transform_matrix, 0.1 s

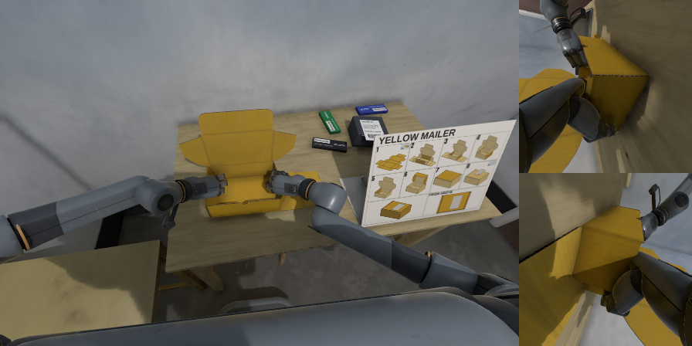R 539 -113 51, 88 5 -47, -5 100 2, 0, tips 16 42 107, 25 56 107, 6 45 63, -14 43 57. L 524 116 44, 67 1 -74, -2 100 0, 30, tips 17 -24 123, 26 -70 125, 6 -70 124, -15 -70 121. Base. Head -6 54. Camera 120 -7 663, 58 -6 -81, -10 -99 0
right matrix: -0.471 -0.049 0.881 0.539 -0.007 0.999 0.052 -0.113 -0.882 0.018 -0.471 0.051; gripper: 0.000; thumb: 0.016 0.042 0.107; index: 0.025 0.056 0.107; middle: 0.006 0.045 0.063; ring: -0.014 0.043 0.057
left matrix: -0.744 -0.022 0.668 0.524 -0.017 1.000 0.014 0.116 -0.668 -0.001 -0.744 0.044; gripper: 0.030; thumb: 0.017 -0.024 0.123; index: 0.026 -0.070 0.125; middle: 0.006 -0.070 0.124; ring: -0.015 -0.070 0.121
base: 0.000 0.000 0.000
head: -0.100 0.949

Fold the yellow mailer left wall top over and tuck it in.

right matrix: -0.447 -0.054 0.893 0.538 -0.020 0.999 0.050 -0.113 -0.894 0.005 -0.448 0.045; thumb: 0.021 0.060 0.094; index: 0.024 0.040 0.095; middle: 0.006 0.044 0.064; ring: -0.013 0.043 0.057
left matrix: -0.746 -0.022 0.665 0.525 -0.016 1.000 0.015 0.117 -0.665 0.001 -0.747 0.043; gripper: 0.027; thumb: 0.017 -0.026 0.123; index: 0.026 -0.068 0.125; middle: 0.006 -0.067 0.124; ring: -0.015 -0.067 0.121
